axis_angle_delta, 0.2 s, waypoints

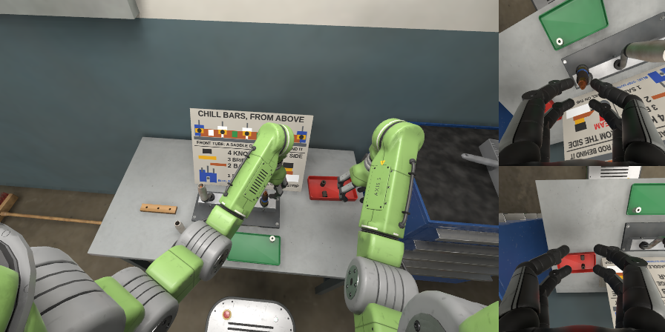R 464 -284 1042, 0 0 -100, -1 100 0, 35, tips 18 -26 146, 18 26 146, -18 26 146, -18 -25 146. L 494 -26 981, 0 0 -100, 42 91 0, 23, tips 19 20 147, 18 -20 147, -18 -20 147, -18 19 147. Base. Head 5 55. Camera 105 5 1667, 57 5 -82, 9 -100 0

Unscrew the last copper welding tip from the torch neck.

right position: 0.0 0.0 0.0; gripper: 3.6; thumb: 0.0 0.0 0.0; index: 0.0 0.0 0.0; middle: 0.0 0.0 0.0; ring: 0.0 0.0 0.0
left position: -0.2 -0.3 0.0; rotation: 0.00 0.01 -1.00 9.6; gripper: 2.3; thumb: 0.0 0.0 0.0; index: 0.0 0.0 0.0; middle: 0.0 0.0 0.0; ring: 0.0 0.0 0.0
base: 0.0 0.0 0.0
head: 0.1 0.0
